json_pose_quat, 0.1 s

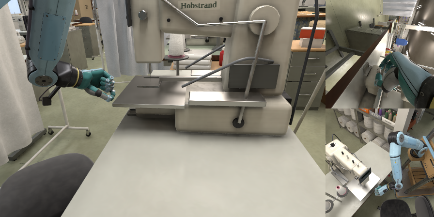R 734 306 76, 65 -48 -58, 59 81 0, 6, tips 17 31 106, 18 61 108, 6 44 67, -10 41 59, -21 40 54. Camera 436 -364 361, 54 73 -42, 80 -61 -3
{"arm": {"position": [0.734, 0.306, 0.076], "rotation": [0.434, 0.276, 0.846, -0.144], "gripper": 0.006, "thumb": [0.017, 0.031, 0.106], "index": [0.018, 0.061, 0.108], "middle": [0.006, 0.044, 0.067], "ring": [-0.010, 0.041, 0.059], "little": [-0.021, 0.040, 0.054]}}

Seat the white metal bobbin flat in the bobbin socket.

{"arm": {"position": [0.751, 0.314, 0.078], "rotation": [0.434, 0.272, 0.847, -0.140], "gripper": 0.003, "thumb": [0.017, 0.033, 0.104], "index": [0.019, 0.056, 0.106], "middle": [0.006, 0.045, 0.065], "ring": [-0.011, 0.042, 0.058], "little": [-0.021, 0.041, 0.053]}}
